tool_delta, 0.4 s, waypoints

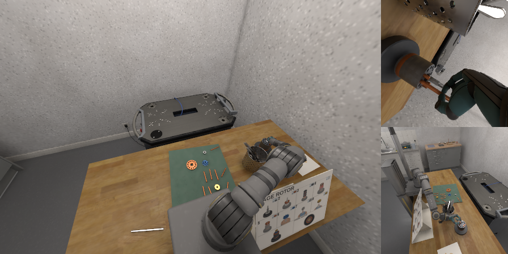R 563 666 551, 55 37 75, -81 1 59, 0, tips 16 31 90, 16 46 92, 5 38 53. Base. Camera 817, 0 71 71, 100 0 0

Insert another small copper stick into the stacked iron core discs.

R504501502t501505498i501495497m500500500
